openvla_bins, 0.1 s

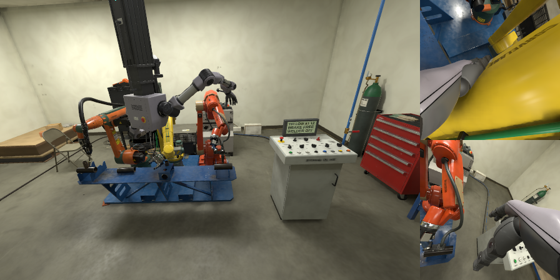R 181 -325 1642, 4 92 40, 53 -36 77, 96, tips 15 -12 123, 26 105 124, 5 106 125, -16 106 122, -40 102 103. L -531 -114 2183, 84 19 51, 50 -67 -55, 27, tips 55 -104 74, 30 -143 97, 5 -148 108, -20 -145 98, -44 -122 85. Base. Camera 1744, -5 -92 -40

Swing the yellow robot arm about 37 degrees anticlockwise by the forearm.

128 128 128 128 128 128 255 128 128 128 128 128 128 128 128 128 128 128 128 128 128 128 132 128 128 128 127 127 74 127 128 128 128 128 128 128 128 128 128 128 128 128 128 128 128 128 128
